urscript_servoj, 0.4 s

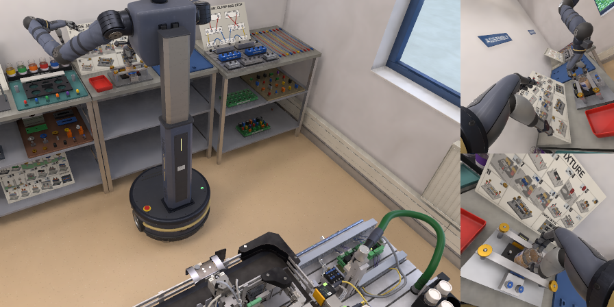R joints 76 9 -117 92 -146 69 -72, 508 32 114, 0 0 -100, 100 0 0, 29, tips 14 24 124, 23 69 125, 6 68 125, -10 43 55, -22 42 51. L joints 39 39 -5 63 101 -92 -76, 581 330 293, 15 -48 -86, -25 83 -50, 96, tips 15 12 123, 21 -106 124, 4 -106 125, -13 -107 122, -28 -104 102. Torso joints 881. Base. Camera -1593 668 1247, 62 -44 -65, -52 -85 8
servoj([1.3348, 0.1506, -2.0366, 1.6104, -2.5566, 1.2020, -1.2584]) # right
rq_move(177) # right
set_thumb([0.014, 0.024, 0.124]) # right
set_index([0.023, 0.069, 0.125]) # right
set_middle([0.006, 0.068, 0.125]) # right
set_ring([-0.010, 0.043, 0.055]) # right
set_little([-0.022, 0.042, 0.051]) # right
servoj([0.6730, 0.6809, -0.0871, 1.0931, 1.7646, -1.6072, -1.3308]) # left
rq_move(0) # left
set_thumb([0.015, 0.012, 0.123]) # left
set_index([0.021, -0.106, 0.124]) # left
set_middle([0.004, -0.106, 0.125]) # left
set_ring([-0.013, -0.107, 0.122]) # left
set_little([-0.028, -0.104, 0.102]) # left
set_torso([0.881])
set_base([0.000, 0.000, 0.0000])

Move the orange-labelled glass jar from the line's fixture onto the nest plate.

servoj([1.3267, 0.1468, -2.0406, 1.6019, -2.5637, 1.1973, -1.2552]) # right
rq_move(216) # right
set_thumb([0.017, 0.043, 0.119]) # right
set_index([0.022, 0.058, 0.122]) # right
set_middle([0.006, 0.059, 0.121]) # right
set_ring([-0.011, 0.044, 0.055]) # right
set_little([-0.021, 0.041, 0.051]) # right
servoj([0.6723, 0.6811, -0.0868, 1.0941, 1.7648, -1.6070, -1.3304]) # left
